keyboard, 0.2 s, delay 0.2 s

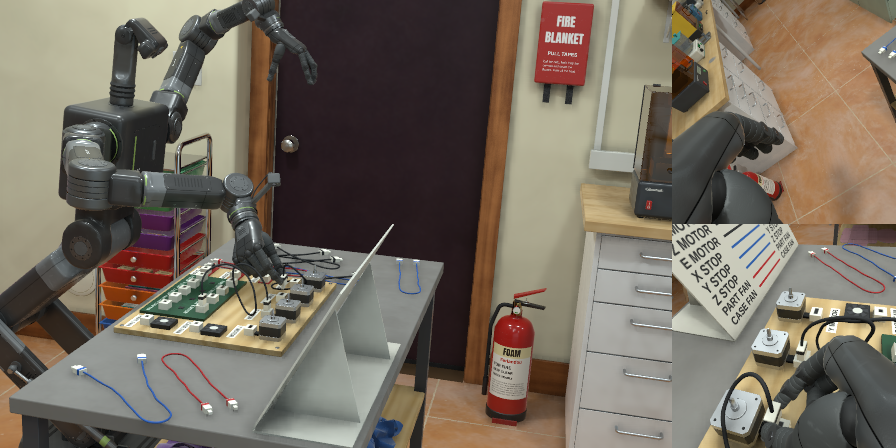R -87 574 1770, 63 76 -13, -23 2 -97, 6, tips 16 32 125, 16 61 126, 7 45 63, -10 43 56, -22 42 51. L -114 236 2509, 0 100 0, -97 0 24, 96, tips 15 12 123, 21 -106 124, 4 -106 125, -13 -107 122, -28 -104 102. Base. Camera 1498, 1 25 97, 100 -5 0

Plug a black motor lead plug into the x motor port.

R> a1 f5 s1 x6 thumb -1 0 0
